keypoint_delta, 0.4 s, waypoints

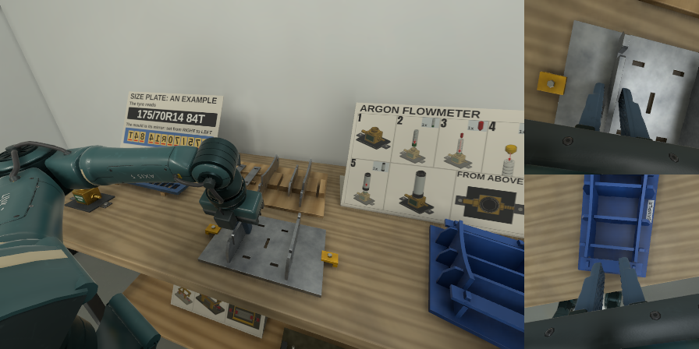R 378 192 166, 11 93 35, 95 0 -31, 20. L -46 327 355, 12 93 35, 95 0 -30, 20. Base. Head 34 28. Camera 366, 0 48 88, 100 0 0

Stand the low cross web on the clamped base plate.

R500500500 L501476501500499500499499500 B500500500
